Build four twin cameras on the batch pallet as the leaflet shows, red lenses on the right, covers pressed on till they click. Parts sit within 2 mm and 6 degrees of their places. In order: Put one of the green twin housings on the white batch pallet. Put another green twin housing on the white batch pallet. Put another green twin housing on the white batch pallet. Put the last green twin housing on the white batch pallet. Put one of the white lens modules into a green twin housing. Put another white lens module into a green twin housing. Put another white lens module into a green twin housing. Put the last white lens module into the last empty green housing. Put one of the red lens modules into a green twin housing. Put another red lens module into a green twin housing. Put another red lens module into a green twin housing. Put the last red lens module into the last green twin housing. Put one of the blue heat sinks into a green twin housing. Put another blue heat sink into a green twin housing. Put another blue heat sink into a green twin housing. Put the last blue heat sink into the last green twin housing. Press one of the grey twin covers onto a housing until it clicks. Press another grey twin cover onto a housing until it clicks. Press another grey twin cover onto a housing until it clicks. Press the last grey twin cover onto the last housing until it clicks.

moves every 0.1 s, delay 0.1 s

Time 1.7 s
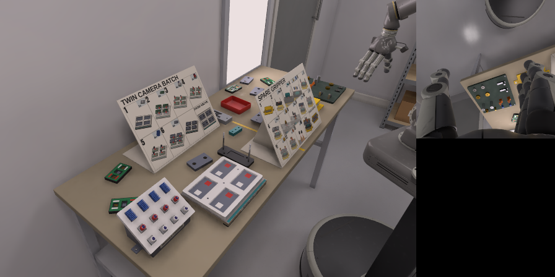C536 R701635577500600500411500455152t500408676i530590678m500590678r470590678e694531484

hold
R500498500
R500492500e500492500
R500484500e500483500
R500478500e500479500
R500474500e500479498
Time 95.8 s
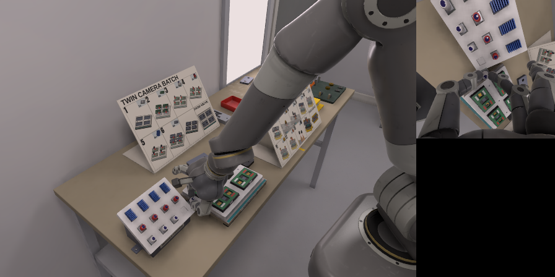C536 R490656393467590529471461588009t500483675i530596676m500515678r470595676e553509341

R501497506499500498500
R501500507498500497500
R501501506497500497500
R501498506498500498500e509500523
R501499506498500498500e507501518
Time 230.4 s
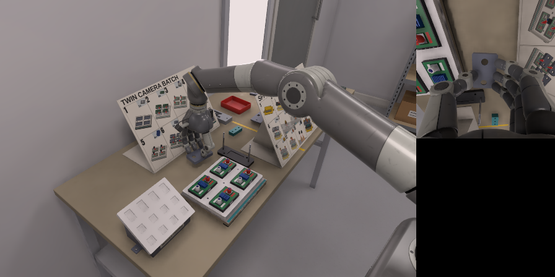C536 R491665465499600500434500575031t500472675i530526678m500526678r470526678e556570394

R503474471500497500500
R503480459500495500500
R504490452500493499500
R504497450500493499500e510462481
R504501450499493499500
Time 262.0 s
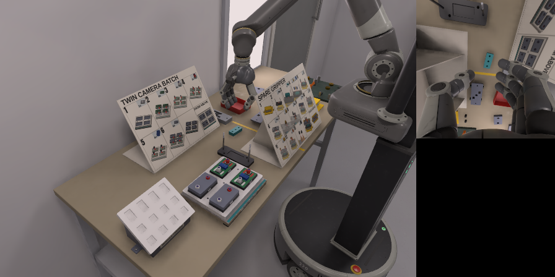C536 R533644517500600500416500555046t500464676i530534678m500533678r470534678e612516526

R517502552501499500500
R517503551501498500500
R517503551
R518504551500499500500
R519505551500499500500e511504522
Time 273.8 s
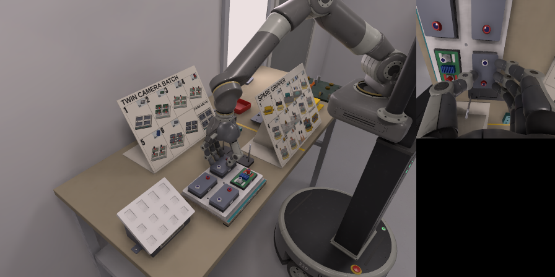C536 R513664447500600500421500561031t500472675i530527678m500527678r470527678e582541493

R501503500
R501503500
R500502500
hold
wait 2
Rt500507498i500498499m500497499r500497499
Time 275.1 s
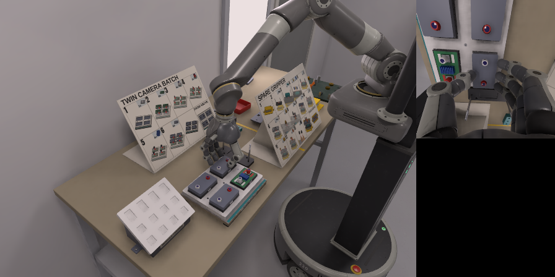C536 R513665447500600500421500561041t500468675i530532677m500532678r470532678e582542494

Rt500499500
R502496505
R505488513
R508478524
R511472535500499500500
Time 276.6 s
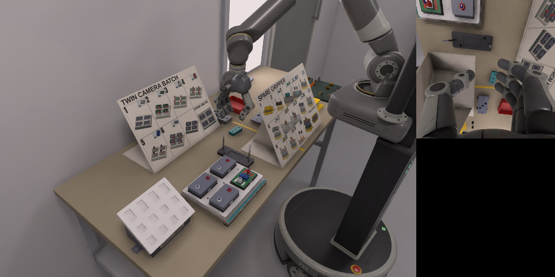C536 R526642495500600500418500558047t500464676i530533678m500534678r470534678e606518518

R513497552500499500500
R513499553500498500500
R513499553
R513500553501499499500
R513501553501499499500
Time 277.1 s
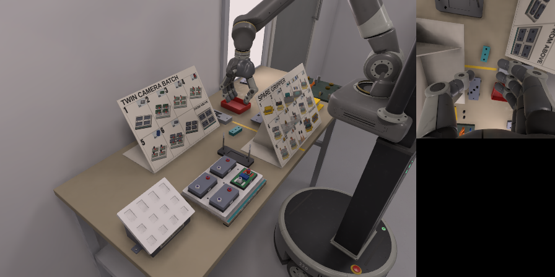C536 R533640524499600499417500556047t500464676i530533678m500534678r470534678e615515529

R513502552500499500500
R513502553500499500500
R513503553
R513504552501499500500
R513504552
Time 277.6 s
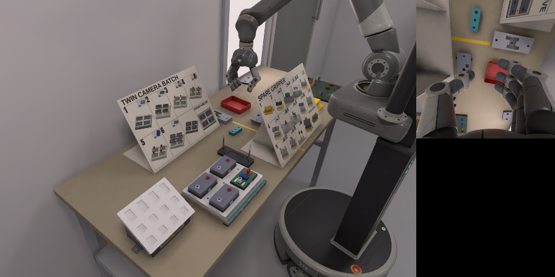C536 R540641553500600500416500554047t500464676i530533678m500534678r470534678e620515538

R513504553500499500500
R513505553500499500500
R513506552500499500500e506511524
R514507552501499500500e506513525
R513507553501499500500
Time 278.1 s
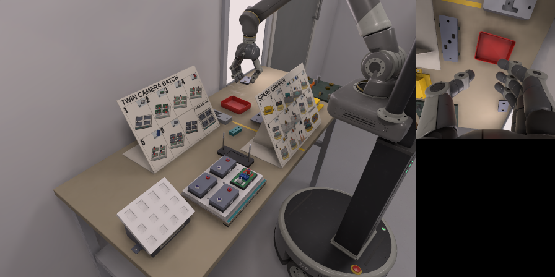C536 R547644582500600499415500552047t500464676i530533678m500534678r470534678e623520550

R512508552500499500500
R513509552500498500500
R513511552
R513512551501499500500
R512513551
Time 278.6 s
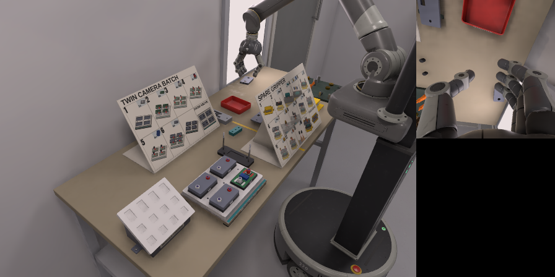C536 R553648609500600499413501550047t500464676i530533678m500534678r470534678e624530564

R513515551501499500500
R513517550
R512519548
R511520545501499501500
R509518538
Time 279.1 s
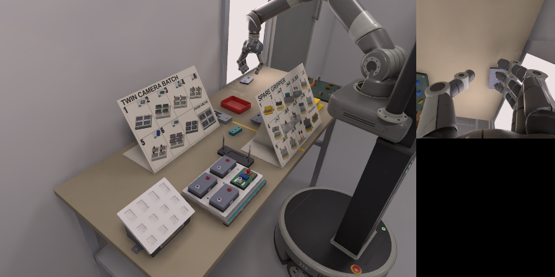C536 R561657639500600499412501548047t500464676i530533678m500534678r470534678e624545577

R507515529501499500500
R504509518
R502504507
hold
hold
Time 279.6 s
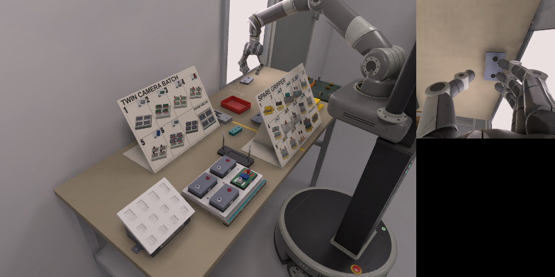C536 R564664653500600500412500547047t500464676i530533678m500534678r470534678e623557584

hold
hold
R498505502t500508500i500491499m500492500r500492500
R496510504t500511500i500487499m500489500r500488500
R495516505t500511500i500487500m500489500
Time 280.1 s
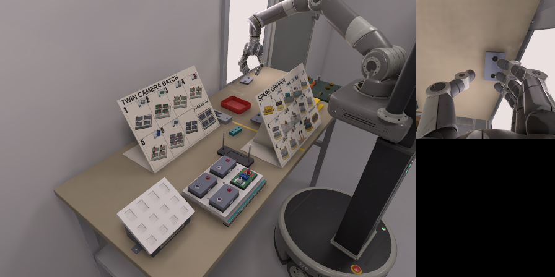C536 R563666653500600500412500547041t500467676i530530678m500531678r470530678e623557584

R495518506t500511500i500488500m500488500r500488500
R496517505t500511500i500490500m500488500r500489500
R497514503t500510500i500495500m500495500r500495500
R498510501t500504500i500496500m500495500r500495500
R500507499i500500501m500499500r500499500
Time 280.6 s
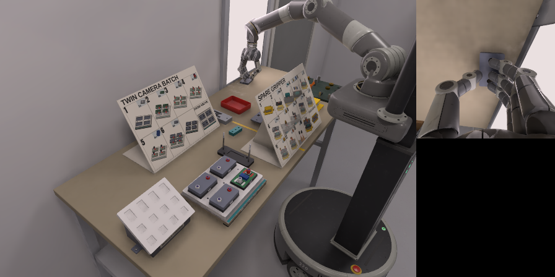C536 R561674656500600500412500547010t500482676i530515678m500516678r470516678e620566586

R503503497t500504498i500496499m500496499r500496499
R507502494t500512495i500493497m500493497r500493497
R509502493t500518492i500490496m500490496r500490496
R509502494t500514494
R508500494t500508497i500496499m500495499r500496499
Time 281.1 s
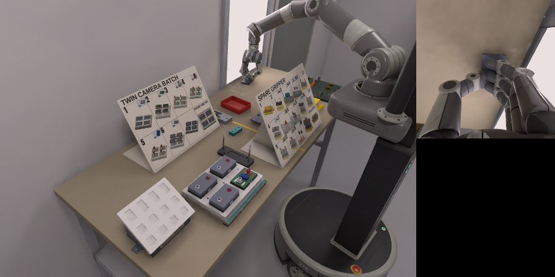C536 R564675653500600500412500547000t500492672i530507675m500510676r470507675e621564586

R508500493t500505498i500499500e509492501
R508501493t500492504i500508504m500502502r500508504
R508501495
R505500496
R502499498
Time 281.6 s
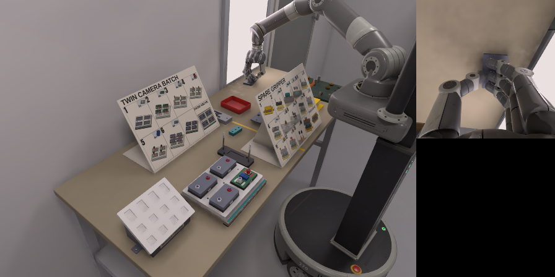C536 R568675650500600501412500547002t500487675i530510677m500513678r470511678e625559586

R500494500i500503501
R500488500
R499490500i500501500
R500496500
hold
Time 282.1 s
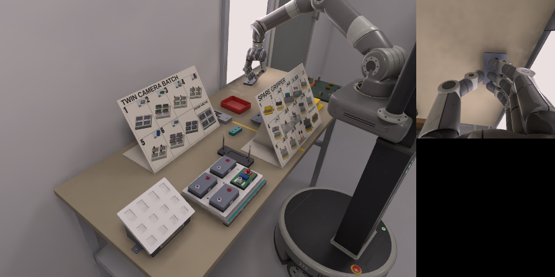C536 R568671650500600500412500547005t500485675i530513678m500513678r470513678e626556585

R500500500
hold
hold
R495501504t500495500i500504500m500504500r500505500
R490501507t500487500i500513500m500513500r500513500
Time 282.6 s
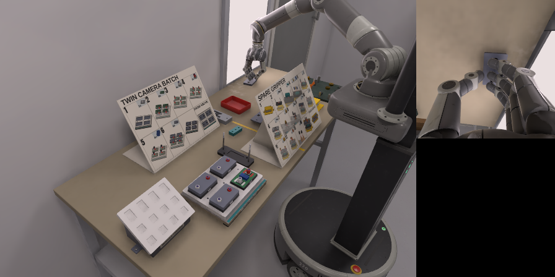C536 R568672650500600500412500547005t500485675i530513678m500513678r470513678e626556585

R488501509t500480500i500519500m500519500r500519500
R490501508i500517500m500517500r500517500
R494501505
hold
hold
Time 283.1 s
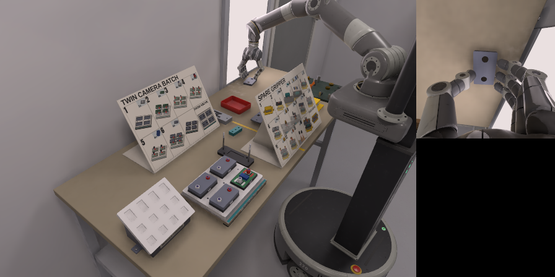C536 R563672654500600500412500547042t500466676i530532678m500532678r470532678e622563586

hold
hold
R500504499500501500500
R500507499
R500508499
R499506499
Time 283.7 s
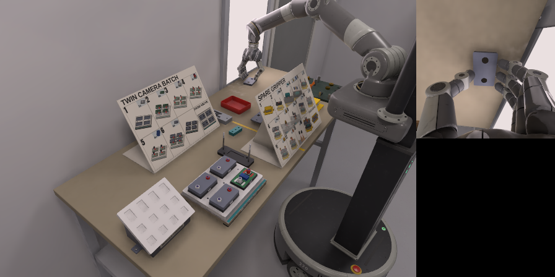C536 R563674654500600500412500548046t500464676i530534678m500534678r470534678e622563586

hold
hold
hold
Rt500508500i500491500m500491500r500491500
Rt500501500i500499500m500499500r500499500
Rt500504499i500497499m500498499r500498499
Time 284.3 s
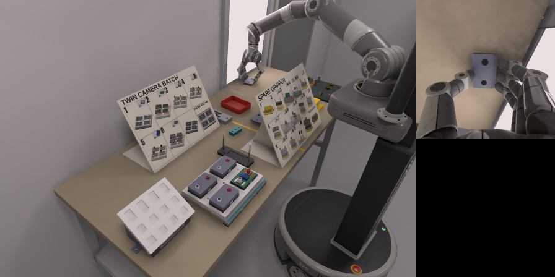C536 R563675653500600500412500548044t500465676i530532678m500532678r470533678e621564586

Rt500504500i500494500m500495500r500494500
Ri500495500m500495500r500495500
hold
Rt500504501i500496500m500495500r500495500
Rt500500501i500499500m500499500r500499500
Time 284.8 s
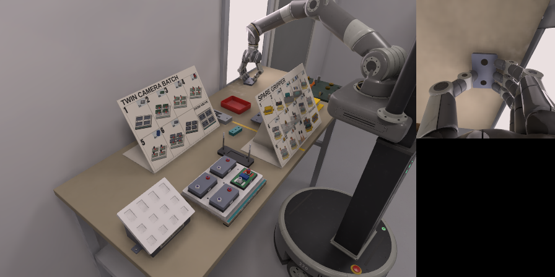C536 R563675653500600500412500548031t500471676i530525678m500525678r470525678e621564586

Rt500503499i500498499m500498499r500498499
Rt500507498i500497499m500497499r500497499
Rt500509497i500496499m500496499r500496499
Rm500496499r500496499
hold
R500499500
R500496500
R500490500
R500485500
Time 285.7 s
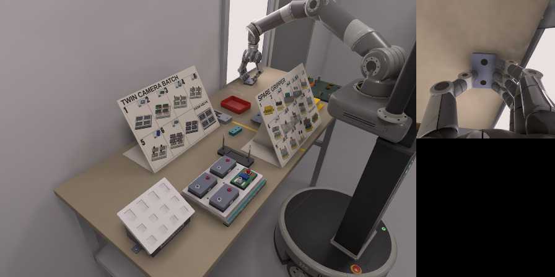C536 R563675653500600500412500548031t500471676i530525678m500525678r470525678e622564586

R501482500
R501486500
hold
hold
hold
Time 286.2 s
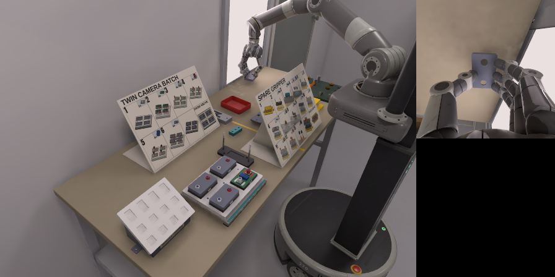C536 R563668653500600500412500548031t500471676i530525678m500525678r470525678e622560585

hold
R498490494
R496481488500501500500
R495474483
R494472480
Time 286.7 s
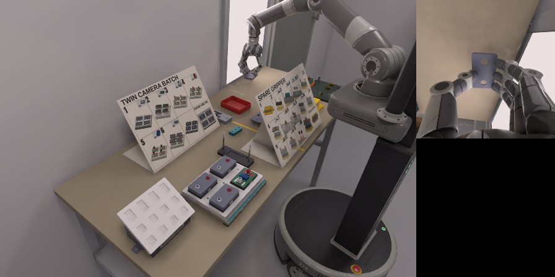C536 R562664651500600500412500548031t500471676i530525678m500525678r470525678e623556583

R493468476499501500500
R492465472
R490464467500501500500
R489465463500502500500
R488466460
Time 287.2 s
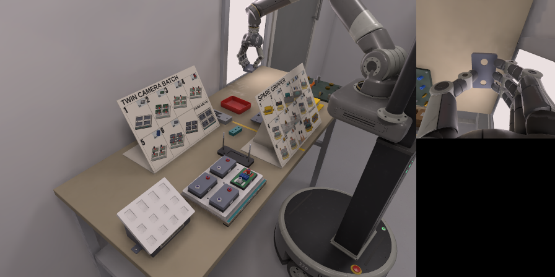C536 R558646637499600501413499550031t500471676i530525678m500525678r470525678e624539573

R488469459499502499500
R487473457499502499500e503478478
R486476455
R487480453499502500500
R486484451499502500500
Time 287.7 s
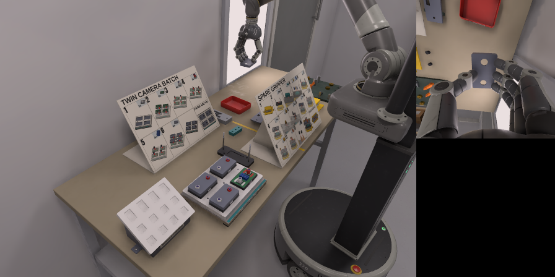C536 R551630614500600501415499553031t500471676i530525678m500525678r470525678e626525559

R486487451499502499500
R485490450499502499500
R485494449500502500500
R485496449500502500500
R486498449499502500500
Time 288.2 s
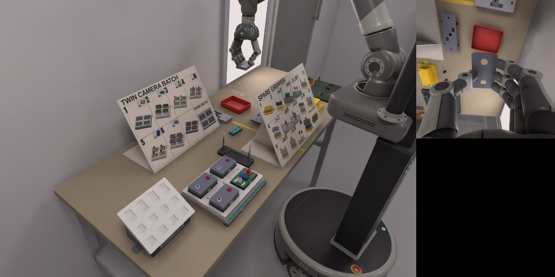C536 R544624589500600500417500556031t500471676i530525678m500525678r470525678e626516546

R486500450499502500500
R486502450
R486503449500502500500
R486505448
R487506448499502500500
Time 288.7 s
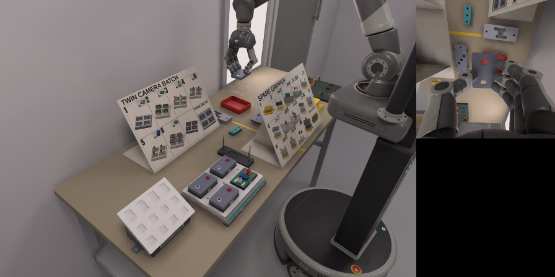C536 R536624558500600500419500559031t500471676i530525678m500525678r470525678e623513536

R487506450
R487507450500501500500
R488508449500502500500e488503490
R488509449
R489509449499501501500
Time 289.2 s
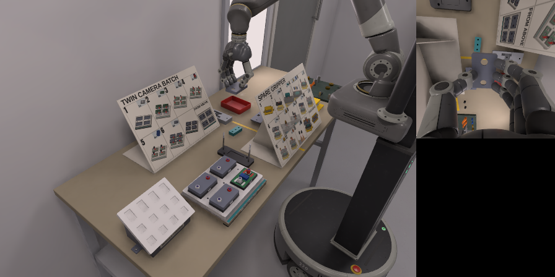C536 R529628529500600500421500562031t500471676i530525678m500525678r470525678e617514528

R490509449499501501500
R492510449500502500500
R492511449
R493511450
R496512451
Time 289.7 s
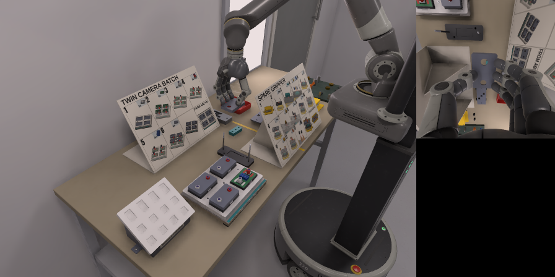C536 R524634501500600500423500564031t500471676i530525678m500525678r470525678e608517520

R497512452499501501500
R499513451
R501514451
R503516451
R504517452500499500500
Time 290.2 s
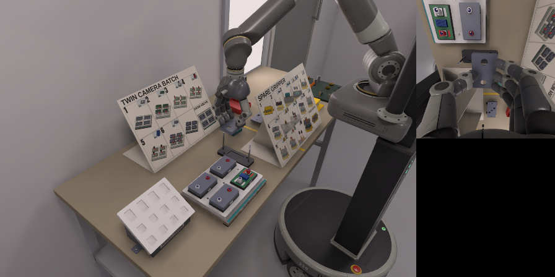C536 R523641474500600500424500565031t500471676i530525678m500525678r470525678e600521510

R506519453e485513481
R508522454500499501500
R509523456499499501500
R510524458499498501500
R510524462
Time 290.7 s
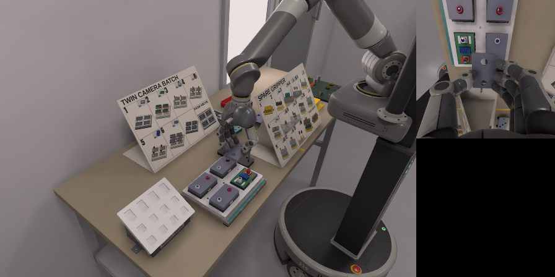C536 R527652448500600500423500564031t500471676i530525678m500525678r470525678e592528498

R509520470
R507514479500499500500
R504507490
hold
hold
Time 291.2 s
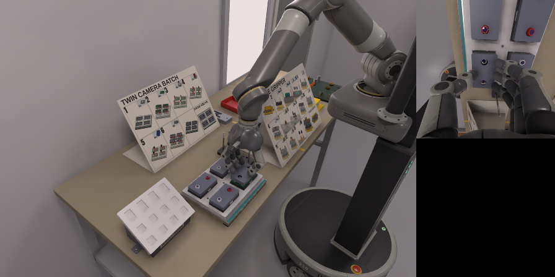C536 R531662433500600500421500562031t500471676i530525678m500525678r470525678e588534489

hold
hold
R501502500
R501505500
R501506500
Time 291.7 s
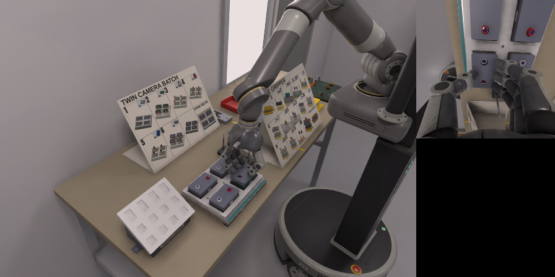C536 R531662434500600500421500562031t500471676i530525678m500525678r470525678e588534489

R500505500
hold
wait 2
R500501500
R500503500
R500504500
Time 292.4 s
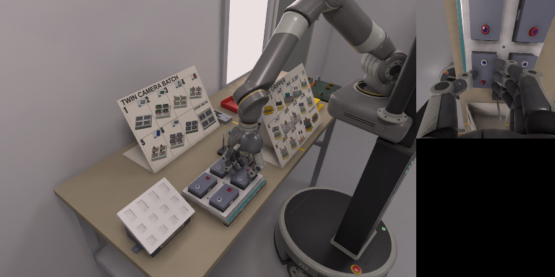C536 R531664434500600500421500562031t500471676i530525678m500525678r470525678e587535488

R500504501
R500504501
R500505500
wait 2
R500503500
R500500500
R500498500
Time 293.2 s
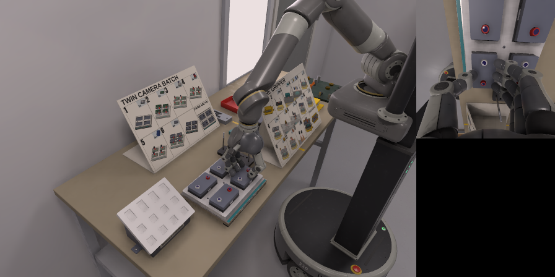C536 R531665434500600500421500562031t500471676i530525678m500525678r470525678e587536488

R500496500
hold
hold
hold
R500501501
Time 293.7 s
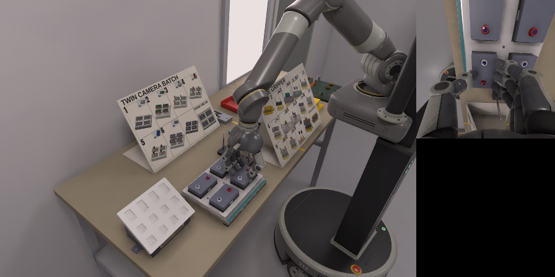C536 R531664433500600500421500562031t500471676i530525678m500525678r470525678e588535488

R501503501
R501503500
R500503500
hold
hold
hold
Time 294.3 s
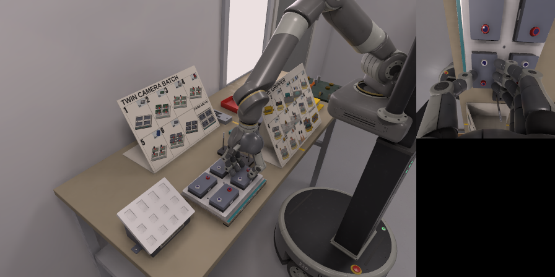C536 R531665434500600500421500562031t500471676i530525678m500525678r470525678e587535488

Rt500507498i500497499m500497499r500497499
R500500500t500502498i500501499m500502499r500501499
Rt500495500i500507500m500507500r500507500
Rt500493500i500508500m500508500r500508500
Rt500492500i500508500
Rt500495500i500504500r500504500
R500498500t500496500i500503500m500503500r500503500
R500488500t500489500i500511500m500511500r500511500
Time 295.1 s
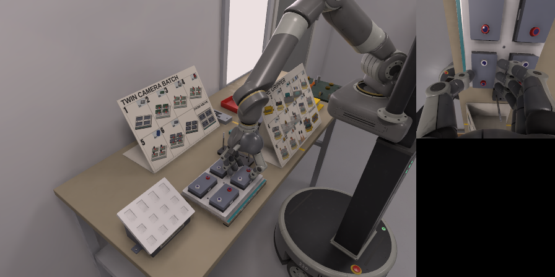C536 R531665434500600500421500562045t500464676i530533678m500533678r470533678e587535488

R500475500t500482500i500519500m500519500r500519500
R501463501t500481500i500519500m500519500r500519500
R501455501e516482509
R500452500e516482508
R500455500e515484505
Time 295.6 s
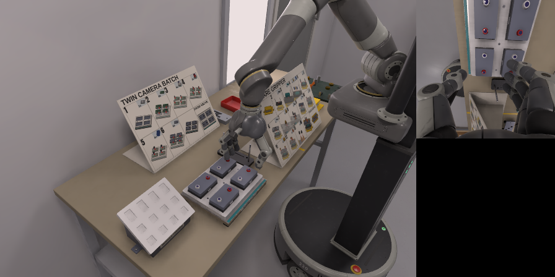C536 R531647434499600500421500562084t500445676i530553678m500553678r470553678e593528491

R500464499
R500474500
R500486500
hold
hold
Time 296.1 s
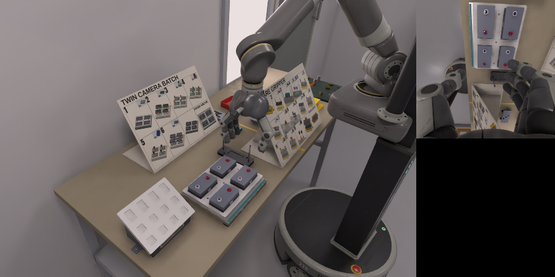C536 R531632434500600500422500562087t500444676i530554678m500554678r470554678e599522493

hold
hold
hold
hold
hold
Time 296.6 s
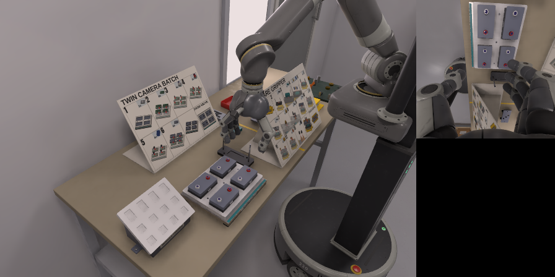C536 R531632434500600500421500562087t500444676i530554678m500554678r470554678e599522492

hold
hold
hold
hold
hold
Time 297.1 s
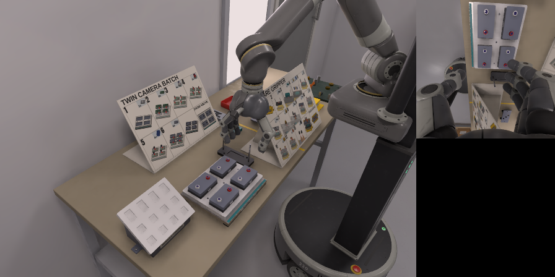C536 R531632434500600500421500562087t500444676i530554678m500554678r470554678e599522492

done
